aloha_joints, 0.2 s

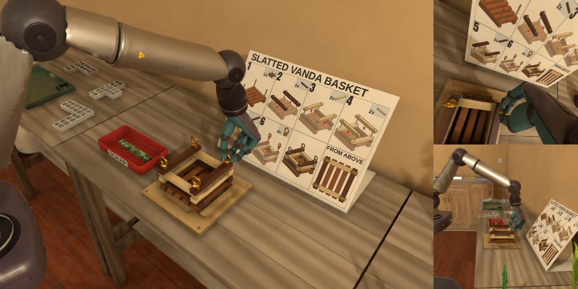R joints 9 38 0 75 -3 57 -1, 600 -80 116, -45 1 -89, 88 -13 -45, 5, tips 15 36 124, 24 55 125, 6 57 125, -10 41 57, -22 41 52. Torso joints 579. Base. Camera 189 -617 672, 46 65 -61, 81 -58 -1
[0.152, 0.659, -0.005, 1.314, -0.044, 0.988, -0.015, 0.05, 0.015, 0.036, 0.124, 0.024, 0.055, 0.125, 0.006, 0.057, 0.125, -0.010, 0.041, 0.057, -0.022, 0.041, 0.052, 0.579, 0.000, 0.000, 0.000]

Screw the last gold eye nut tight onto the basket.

[0.018, 0.665, -0.198, 1.320, -0.024, 1.050, 0.599, 0.00, 0.017, 0.051, 0.118, 0.022, 0.047, 0.122, 0.006, 0.049, 0.122, -0.010, 0.042, 0.056, -0.021, 0.041, 0.052, 0.579, 0.000, 0.000, 0.000]
